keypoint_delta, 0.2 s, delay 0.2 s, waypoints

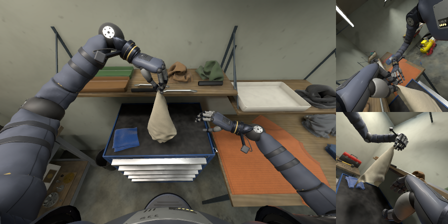R 172 479 331, -65 70 29, -61 -71 35, 57, tips 15 11 125, 21 83 126, 4 83 125, -12 84 121, -28 85 109. L -30 265 348, 28 96 -9, -92 29 28, 0, tips 17 -41 125, 23 -54 126, 4 -44 125, -12 -47 122, -28 -49 109. Base. Head 0 49. Camera 1649, 0 75 66, 100 0 0

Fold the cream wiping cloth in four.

R496498511487496477497505486t501499500i500500499m500500500r499501501l500499500 L495498494495501500495502499t501476490i497515494m501504498r500500500l500500500 B500500500 E500500
